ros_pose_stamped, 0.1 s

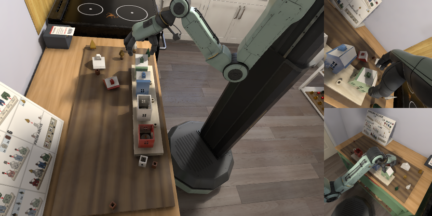R 416 -314 170, -8 -20 -98, 92 -38 0, 74, tips 20 9 149, 31 102 150, 9 103 150, -13 48 79. Base. Camera 765 324 695, -41 -47 -78, -86 49 15
pose: {position: {x: 0.4162, y: -0.3135, z: 0.1695}, orientation: {x: 0.826, y: 0.553, z: -0.090, w: 0.062}}
gripper: {position: 0.0743}
thumb: {thumb_x: 0.0195, thumb_y: 0.0092, thumb_z: 0.1488}
index: {index_x: 0.0310, index_y: 0.1024, index_z: 0.1502}
middle: {middle_x: 0.0087, middle_y: 0.1027, middle_z: 0.1502}
ring: {ring_x: -0.0133, ring_y: 0.0484, ring_z: 0.0794}
base: {forward: 0.0000, left: 0.0000, turn_left: 0.000}

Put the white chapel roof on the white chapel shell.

pose: {position: {x: 0.4275, y: -0.3264, z: 0.1938}, orientation: {x: 0.824, y: 0.556, z: -0.089, w: 0.062}}
gripper: {position: 0.0739}
thumb: {thumb_x: 0.0190, thumb_y: 0.0098, thumb_z: 0.1488}
index: {index_x: 0.0309, index_y: 0.1022, index_z: 0.1502}
middle: {middle_x: 0.0086, middle_y: 0.1029, middle_z: 0.1503}
ring: {ring_x: -0.0132, ring_y: 0.0484, ring_z: 0.0795}
